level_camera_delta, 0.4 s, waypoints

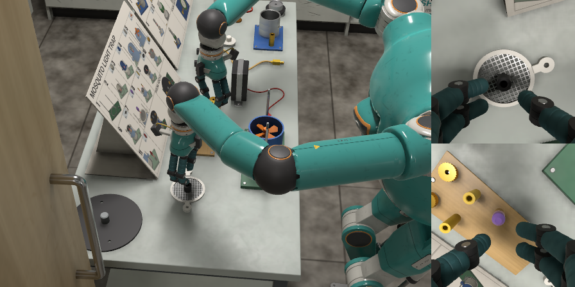R -3 1029 1239, 0 100 0, 64 0 -77, 24, tips 0 -21 146, 12 21 147, -12 20 147. L -65 1072 1012, 0 100 0, 41 0 91, 29, tips 0 23 146, 12 -22 147, -12 -22 147. Base. Camera 1140, 1 69 72, 100 -1 0

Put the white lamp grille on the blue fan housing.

R494526509500500501499t500499500i500500500m500500500 L500500500500500500499t500500500i500500500m500500500 B500500500
